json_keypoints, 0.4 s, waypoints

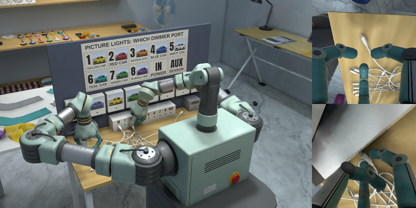R 680 -57 45, 39 18 -90, -89 -17 -42, 29, tips 0 28 100, 17 10 146, -17 10 151. L 466 271 108, 0 0 -100, 87 49 0, 28, tips 0 22 132, 19 -11 132, -19 -11 133. Base. Camera -627 583 924, 76 -45 -47, -51 -86 0
{"right": {"points": [633.1, -78.3, 152.9, 702.2, -53.2, 54.9, 658.5, -61.4, 34.3], "thumb": [0.0, 27.8, 99.6], "index": [17.1, 9.9, 146.4], "middle": [-17.1, 10.3, 150.9]}, "left": {"points": [465.7, 270.7, 227.6, 486.6, 282.4, 107.6, 444.7, 259.0, 107.6], "thumb": [0.0, 22.0, 132.4], "index": [19.1, -10.5, 132.2], "middle": [-19.2, -11.2, 132.7]}, "base": [0.0, 0.0, 0.000]}

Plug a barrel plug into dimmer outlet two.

{"right": {"points": [633.2, -78.2, 152.9, 702.4, -53.0, 54.9, 658.3, -61.4, 34.1], "thumb": [0.0, 28.8, 102.6], "index": [20.1, 11.8, 146.2], "middle": [-13.8, 8.2, 148.8]}, "left": {"points": [465.9, 270.7, 227.5, 487.0, 282.5, 107.5, 444.7, 259.1, 107.5], "thumb": [0.0, 21.9, 132.4], "index": [19.2, -10.5, 132.2], "middle": [-19.3, -11.3, 132.6]}}
